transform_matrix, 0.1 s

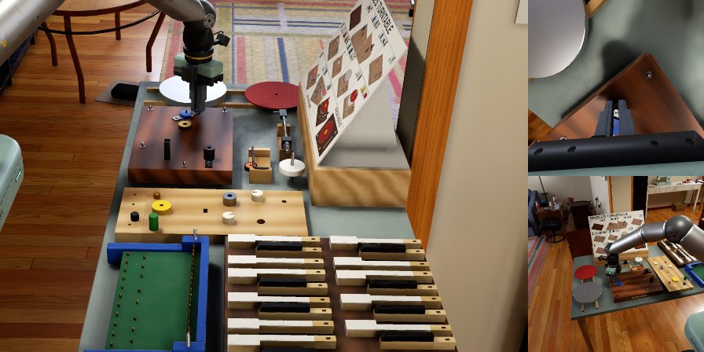R 487 460 826, 0 0 -100, 82 -57 0, 7. Base. Camera 542 -1275 1673, 5 86 -51, 100 -4 5
matrix: 0.572 0.820 -0.004 0.487 0.820 -0.572 -0.002 0.460 -0.004 -0.002 -1.000 0.826; gripper: 0.007
base: 0.000 0.000 0.000

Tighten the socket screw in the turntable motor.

matrix: 0.898 0.440 -0.004 0.489 0.440 -0.898 0.000 0.457 -0.004 -0.002 -1.000 0.825; gripper: 0.000
